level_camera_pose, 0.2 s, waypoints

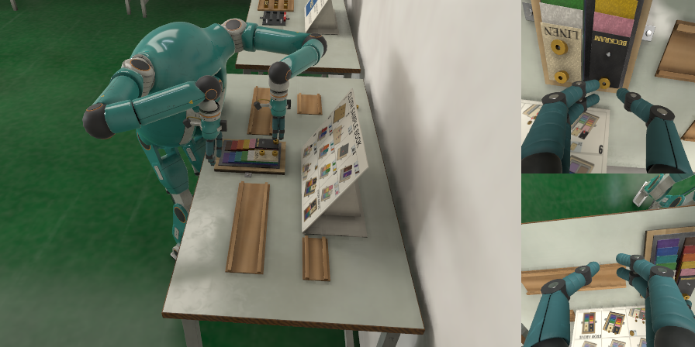R -136 815 1059, 1 100 0, 11 0 99, 23, tips 0 -21 145, 12 19 146, -12 20 147. L 68 878 1283, 0 100 0, -3 0 100, 24, tips 0 21 145, 12 -20 147, -12 -20 147. Base. Camera 1813, 1 64 77, 100 -1 0
R466704515501600500511500599023t500500500i500500500m500500500 L517720571500600500497500600024t500500500i500500500m500500500 B500500500

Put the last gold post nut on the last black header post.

R466704515501600500511500599024i500501500 L520717576500600500464500593025t500501500m500499500
